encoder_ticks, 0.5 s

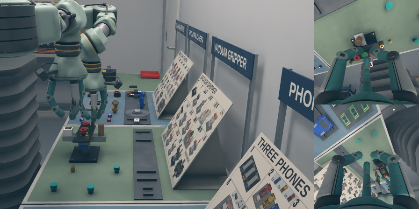R joints 94 50 -91 137 -121 109 112, 349 -205 236, 0 0 -100, -49 87 1, 24, tips 0 -20 147, 17 10 146, -17 10 147. L joints 91 16 -104 117 -124 92 -5, 386 18 151, 1 0 -100, 19 -98 0, 17, tips 0 17 147, 14 -8 147, -15 -8 146. Torso joints 480. Base. Camera 504 -1087 523, 8 96 -28, 100 -7 4
3121,2621,1015,3601,668,3288,3320,24,0,-20,147,17,10,146,-17,10,147,3086,2233,860,3374,641,3093,1988,17,0,17,147,14,-8,147,-15,-8,146,480,0,0,2048

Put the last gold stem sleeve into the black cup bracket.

3033,2427,848,3571,532,3135,2981,24,0,-20,147,18,10,147,-17,9,147,3087,2475,859,3383,645,3098,2068,17,0,16,147,14,-8,147,-15,-8,146,479,0,0,2048
